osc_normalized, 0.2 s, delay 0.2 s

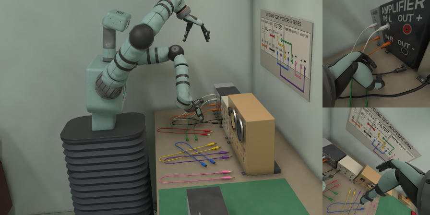R 456 -141 1305, -5 10 -99, 100 -7 -6, 81, tips 13 -10 103, 18 89 104, 3 90 105. L 499 110 829, 50 -4 -87, -7 -100 0, 12, tips 14 -22 90, 14 -57 91, 5 -37 62. Base. Camera 293 -1737 1562, -1 94 -33, 100 -2 -9

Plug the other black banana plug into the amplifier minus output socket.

[0.000, 0.000, 0.000, 0.000, 0.000, 0.000, -1.00, 0.000, 0.000, 0.000, 0.000, 0.000, 0.000, 0.000, 0.000, 0.000, 0.119, -0.027, -0.038, -0.001, -0.002, -0.120, 0.71, 0.000, 0.000, 0.000, 0.000, 0.000, 0.000, 0.000, 0.000, 0.000, 0.000, 0.000, 0.000]
